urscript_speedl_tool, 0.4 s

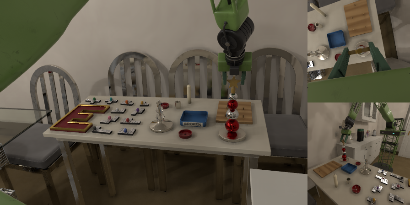R 274 365 939, 14 86 49, 96 0 -27, 54. Base. Camera 601, -4 41 91, 100 10 0

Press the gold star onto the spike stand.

speedl(in_tool([0.002, 0.004, -0.013, 0.00, 0.00, 0.00]), a=5)
rq_move(143)
set_base([0.000, 0.000, 0.000])
